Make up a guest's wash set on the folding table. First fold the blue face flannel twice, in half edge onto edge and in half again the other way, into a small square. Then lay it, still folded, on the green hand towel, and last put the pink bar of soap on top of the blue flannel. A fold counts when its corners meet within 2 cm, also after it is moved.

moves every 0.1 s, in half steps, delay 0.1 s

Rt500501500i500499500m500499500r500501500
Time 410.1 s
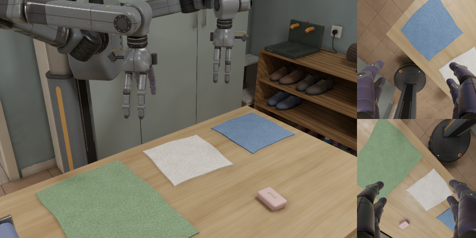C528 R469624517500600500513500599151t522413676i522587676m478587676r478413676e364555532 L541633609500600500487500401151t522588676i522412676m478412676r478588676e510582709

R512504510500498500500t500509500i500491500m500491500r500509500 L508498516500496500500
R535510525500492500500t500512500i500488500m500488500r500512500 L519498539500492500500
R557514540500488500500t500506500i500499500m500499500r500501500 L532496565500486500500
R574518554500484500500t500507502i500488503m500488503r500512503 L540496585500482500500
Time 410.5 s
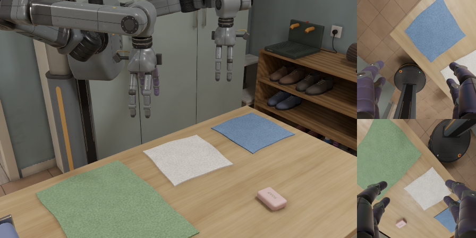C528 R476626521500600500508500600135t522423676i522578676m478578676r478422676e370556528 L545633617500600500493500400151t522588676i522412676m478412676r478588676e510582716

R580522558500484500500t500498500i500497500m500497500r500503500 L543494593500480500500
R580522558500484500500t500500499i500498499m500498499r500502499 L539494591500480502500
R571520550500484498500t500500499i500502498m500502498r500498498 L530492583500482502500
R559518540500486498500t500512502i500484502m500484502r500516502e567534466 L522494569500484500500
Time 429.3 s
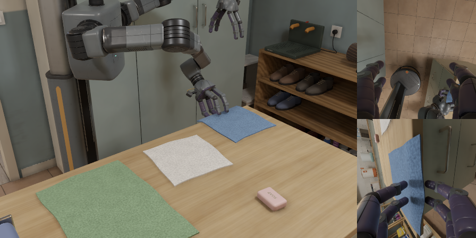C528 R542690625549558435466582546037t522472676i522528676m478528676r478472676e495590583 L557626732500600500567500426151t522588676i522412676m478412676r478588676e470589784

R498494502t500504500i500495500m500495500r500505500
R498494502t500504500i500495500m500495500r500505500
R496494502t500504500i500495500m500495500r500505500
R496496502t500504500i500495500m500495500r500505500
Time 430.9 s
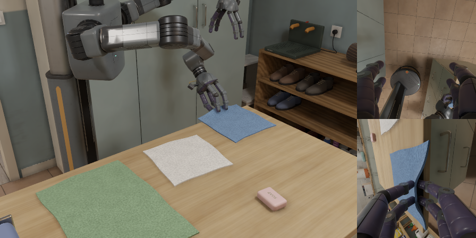C528 R543682623544568441459573554002t522488678i522509678m478510678r478489678e493585575 L557626732500600500567500426151t522588676i522412676m478412676r478588676e470589784

R519460473529500521500t500510495i500484493m500485493r500515493
R521466471529500521500t500514494i500478490m500479490r500521490
R523472471529500521500t500514494i500478490m500478490r500521490
R525478467527500521500t500514494m500479490
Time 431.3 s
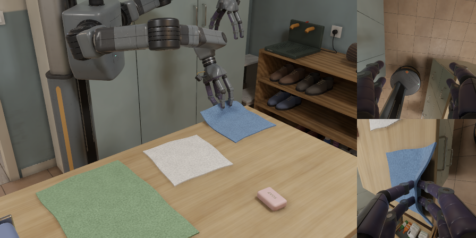C528 R547674618532585458449553568000t522489677i522508678m478510678r478490677e486582556 L557626732500600500567500426151t522588676i522412676m478412676r478588676e470589784

R525482465527500521500
R529486463529502521500
R531490461529502521500
R535492457529500521500
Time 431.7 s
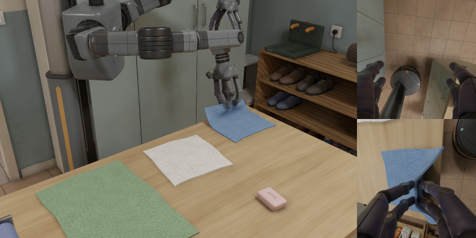C528 R552671611517596477443528577000t522489677i522508678m478509678r478490677e480585544 L557626732500600500567500426151t522588676i522412676m478412676r478588676e470589784

R537494455529500521500
R535498457524500517500
R529500465520500513500
R515500480
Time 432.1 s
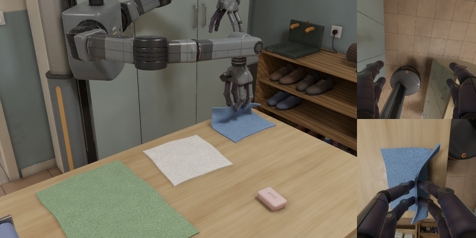C528 R560670601501600499441501580000t522489677i522508678m478509678r478490677e476593538 L557626732500600500567500426151t522588676i522412676m478412676r478588676e470589784

R504498494504500502500e498496498
hold
R500498502
hold
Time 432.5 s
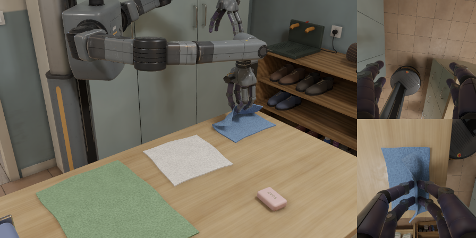C528 R561670601500600501440499580000t522489677i522508678m478509678r478490677e476592538 L557626732500600500567500426151t522588676i522412676m478412676r478588676e470589784

hold
hold
hold
hold
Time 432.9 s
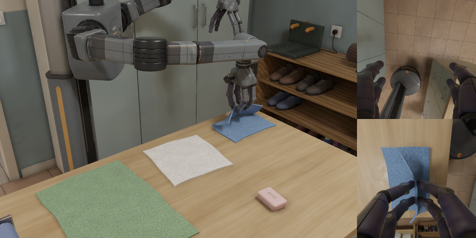C528 R561670601500600500440500580000t522489677i522508678m478509678r478490677e476592538 L557626732500600500567500426151t522588676i522412676m478412676r478588676e470589784

hold
hold
hold
hold
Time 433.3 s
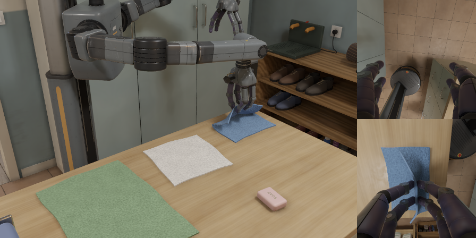C528 R561670601500600500440500580000t522489677i522508678m478509678r478490677e476592538 L557626732500600500567500426151t522588676i522412676m478412676r478588676e470589784

hold
hold
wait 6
R502500498
R514504484506500504500
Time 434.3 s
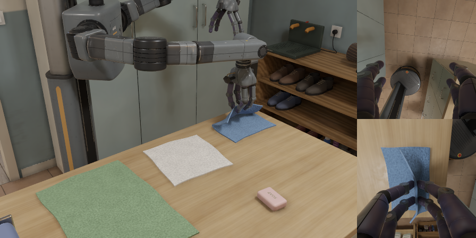C528 R561670601500600500441500580000t522489677i522508678m478509678r478490677e476592538 L557626732500600500567500426151t522588676i522412676m478412676r478588676e470589784

R527508469512500510500
R537510459516500514500
R539514457518500513500
R539520457516500512500
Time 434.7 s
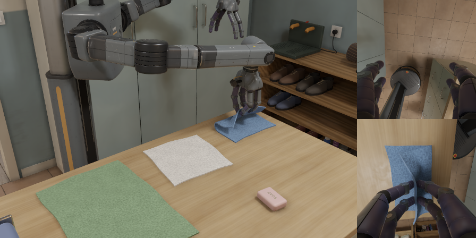C528 R567671594492599510441487580000t522489677i522508678m478509678r478490677e478597540 L557626732500600500567500426151t522588676i522412676m478412676r478588676e470589784

R537524459514500510500
R533528461510500506500
R529532463506500504500
R523530471
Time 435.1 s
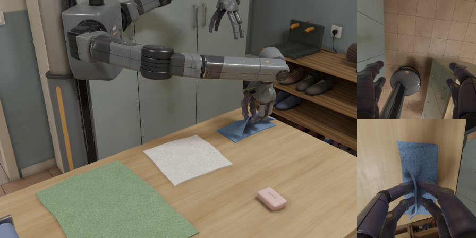C528 R574677585485597520442475578000t522489677i522508678m478509677r478490677e482603546 L557626732500600500567500426151t522588676i522412676m478412676r478588676e470589784

R515526480500500500500r500520491
R508514490t500507496i500487493m500488494r500512494
Rt500495498i500504497m500504497r500497497
Rt500488499i500515498m500514498r500487498
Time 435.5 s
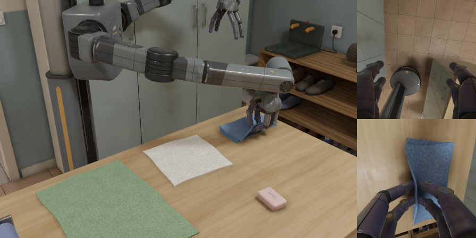C528 R577682582484596521442474577001t522488677i522509678m478510677r478490677e484605549 L557626732500600500567500426151t522588676i522412676m478412676r478588676e470589784

Rt500487500i500517499m500515499r500485499
Rm500513500
Rt500497500i500505500m500505500r500494500
Rr500499500
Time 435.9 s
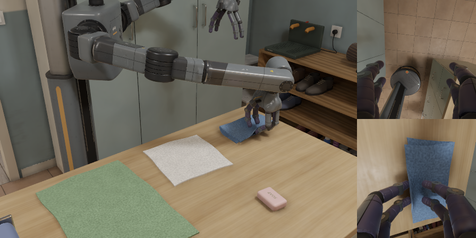C528 R577682582485597521442474578030t522475676i522525676m478524675r478476676e484605548 L557626732500600500567500426151t522588676i522412676m478412676r478588676e470589784

R502498498
R510492486494498496500
R517482476488496490500
R515464480486488484500
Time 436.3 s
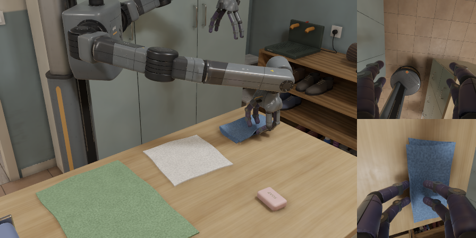C528 R579681579486598517441478578030t522475676i522525676m478525675r478475676e484603548 L557626732500600500567500426151t522588676i522412676m478412676r478588676e470589784

R508448488483478482500
R498442500484472484500
R490444508488470488500t500495500i500505500m500505500r500495500
R482452515492466492500t500487500i500513500m500513500r500487500
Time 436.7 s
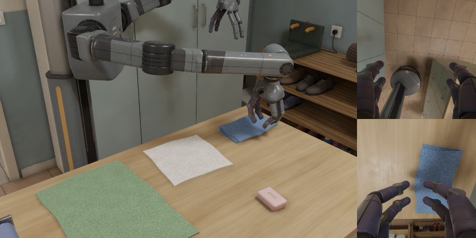C528 R580670577497600505427494568030t522475676i522525676m478525675r478475676e480595544 L557626732500600500567500426151t522588676i522412676m478412676r478588676e470589784

R479458519494464494500t500480500i500521500m500521500r500479500
R475466519496464496500t500476500i500525500m500525500r500475500
R473470521498464500500t500474500i500527500m500527500r500473500
R473472521500464502500t500474500i500527500m500527500r500473500
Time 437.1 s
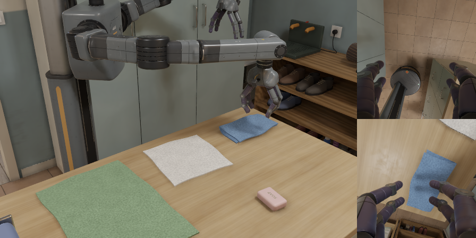C528 R576662581501600500413501549071t522455676i522544676m478544676r478456676e478591540 L557626732500600500567500426151t522588676i522412676m478412676r478588676e470589784

R475474521500466502500t500480500i500522500m500522500r500478500
R476480517500472500500t500488500
R482486513500478500500
R490492506
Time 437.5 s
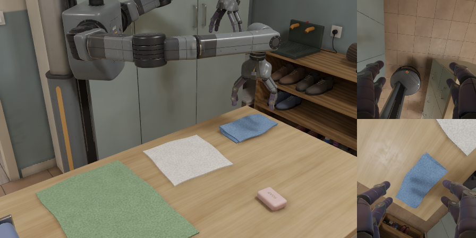C528 R570656585501600500403501523129t522426676i522574676m478574676r478426676e475589537 L557626732500600500567500426151t522588676i522412676m478412676r478588676e470589784

R498498502502496502500
hold
hold
R498508502500492500500t500505500i500497500m500496500r500503500
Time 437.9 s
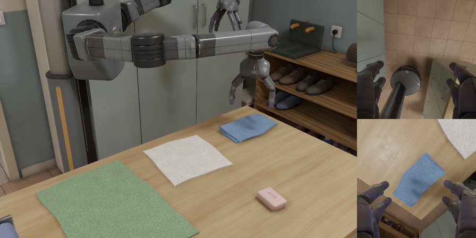C528 R569655586500600500402500519130t522425676i522574676m478574676r478426676e475589537 L557626732500600500567500426151t522588676i522412676m478412676r478588676e470589784

R498516504500482500500t500513500i500489500m500488500r500511500e502500502
R498524506500474500500m500488500r500511500
R498526506500468500500i500490500m500490500r500511500
R498530506500466500500t500503500i500496500r500504500
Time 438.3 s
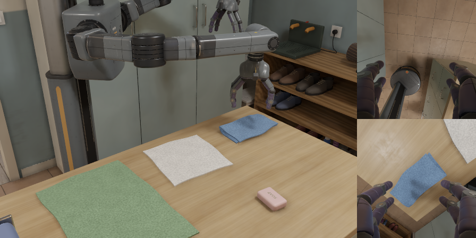C528 R569658587500600500400500507110t522436676i522566676m478565676r478434676e475589538 L557626732500600500567500426151t522588676i522412676m478412676r478588676e470589784

R500530506500466498500t500503500i500496500r500503500
R498530506500466498500t500496500i500496500m500495500r500504500
R496530506500466500500t500501500i500489500m500489500r500512500
R498530506500466500500t500499500i500500499m500499500r500501500
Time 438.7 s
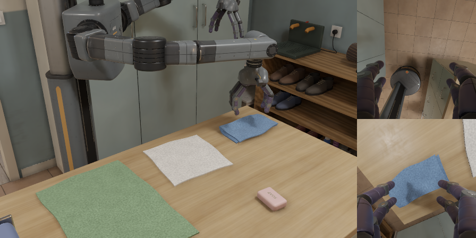C528 R569666588500600500403500477103t522437677i522559676m478558676r478441676e476593538 L557626732500600500567500426151t522588676i522412676m478412676r478588676e470589784

R500530506500466500500t500507500i500495500m500496500r500505500
R498530506500466500500t500502500i500504500m500506500r500495500
R498532506500468500500i500503500
R498540506500468500500
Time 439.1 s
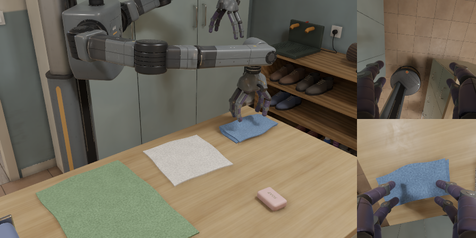C528 R568673590500600500412500453096t522441676i522557676m478556676r478444676e477596538 L557626732500600500567500426151t522588676i522412676m478412676r478588676e470589784

R498548506500470500500
R500546504500482500500
R500540502
R496524504500510498500r500499500
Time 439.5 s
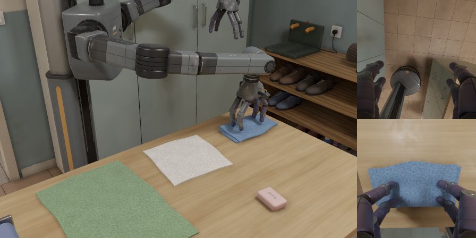C528 R569683591499600500422499438099t522441676i522559676m478559676r478441676e478600540 L557626732500600500567500426151t522588676i522412676m478412676r478588676e470589784

R490508506500524498500
R488508508500532500500t500500499r500499500
R490506510500536502500e502494500
R490506510500538502500i500501500
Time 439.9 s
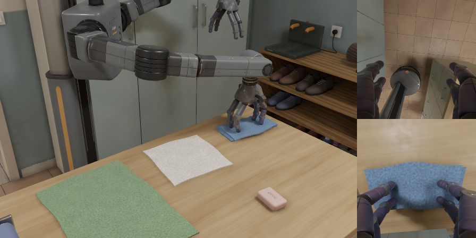C528 R567684592500600500414500450100t522440676i522559676m478560676r478441676e477600539 L557626732500600500567500426151t522588676i522412676m478412676r478588676e470589784

R488506512500538500500
R486506512500538500500
R488506510500538500500r500498500
R488506510500538500500
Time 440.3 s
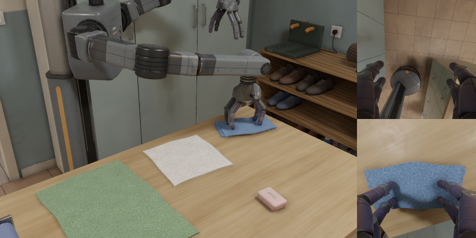C528 R565684595500600500402500478100t522440675i522559676m478560676r478441676e477599539 L557626732500600500567500426151t522588676i522412676m478412676r478588676e470589784

R488506510500538500500m500499500
R488506508500538500500t500501501i500502500
R488506508500538500500
R488506510500538500500
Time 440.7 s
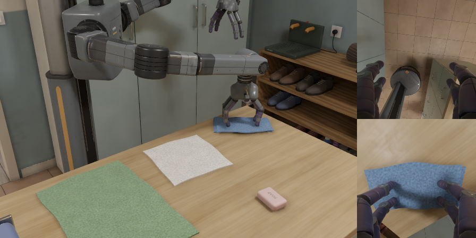C528 R563684597500600500400500506099t522440676i522559676m478559676r478440676e476599538 L557626732500600500567500426151t522588676i522412676m478412676r478588676e470589784

R486506510500538502500
R486506510500538502500
R488506510500538500500
R488506510500538500500
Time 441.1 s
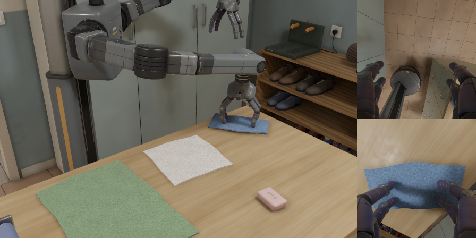C528 R560684600500600500405500533099t522440676i522559676m478559676r478439676e476599538 L557626732500600500567500426151t522588676i522412676m478412676r478588676e470589784

R486506510500538500500r500501500e500494500
R486506510500538502500i500503500
R488506510500538502500t501501499
R488506510500538500500
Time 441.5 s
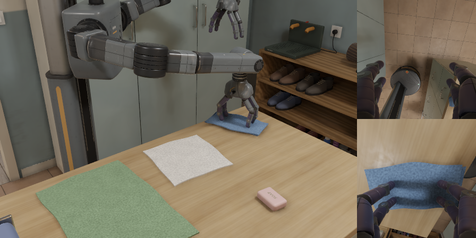C528 R558684602500600500418500557100t522440676i522559676m478559676r478440676e476598538 L557626732500600500567500426151t522588676i522412676m478412676r478588676e470589784

R488506510500538500500i500503501m500500501
R488506510500536500500
R490506508500532502500r500501500
R492506506500520502500
